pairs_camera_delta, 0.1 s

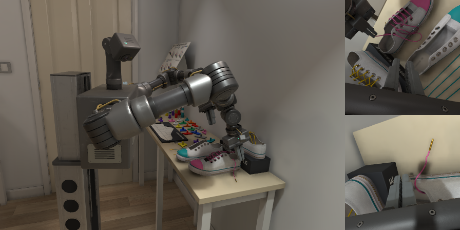R 310 191 990, 30 91 29, -90 37 -24, 2. L 208 37 1146, 14 93 -34, -60 36 72, 12. Base. Camera 507, 4 -97 -25

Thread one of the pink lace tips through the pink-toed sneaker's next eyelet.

R: position x=+6 y=+39 z=-24 rotation rx=-7.4 ry=-0.2 rz=-0.2 grip=-2 | L: position x=-5 y=-8 z=+9 rotation rx=-3.2 ry=-20.9 rz=+8.6 | base forward=+0 left=+0 turn_left=+0.0
